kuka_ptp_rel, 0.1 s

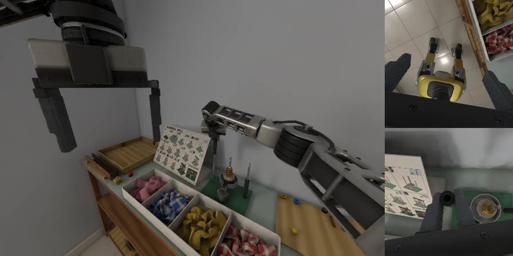R joints 97 29 -87 53 -123 81 62, 687 -324 1138, 49 -38 -79, -61 -79 0, 19. L joints 124 15 -73 85 -57 115 -98, 340 31 1315, 0 0 -100, 0 -100 0, 110. Torso joints 470. Base. Camera 129 -28 1389, 91 -28 -30, -29 -96 0

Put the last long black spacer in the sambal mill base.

R: PTP_REL {A1 -0.44, A2 0.16, A3 -0.10, A4 0.25, A5 -0.16, A6 -0.36, A7 0.32}
R: GRIP(0.0)
L: PTP_REL {A1 0.00, A2 -0.03, A3 -0.01, A4 -0.05, A5 -0.01, A6 0.01, A7 -0.02}
